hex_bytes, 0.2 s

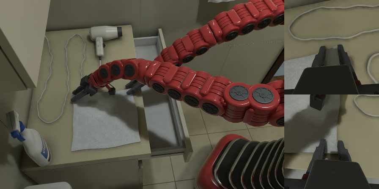R -58 840 621, -72 68 -12, -17 0 99, 26. L -288 840 584, -73 68 1, 1 0 100, 26. Camera 992, 0 82 58, 100 0 0

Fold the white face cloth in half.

7F17FC812800800800ACC7E57FB80C800800800AC1
